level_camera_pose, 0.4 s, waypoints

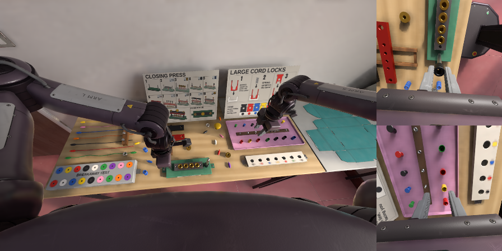R 371 588 359, 0 100 0, 8 0 -100, 37. L -90 552 186, 0 100 0, 8 0 -100, 20. Base. Head -2 56. Camera 697, 0 83 55, 100 0 0
R593647340500600500508500400037 L478638296500600500508500400020 B500500500 E500500

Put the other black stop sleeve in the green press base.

L478640297500600500508500400000 E499500
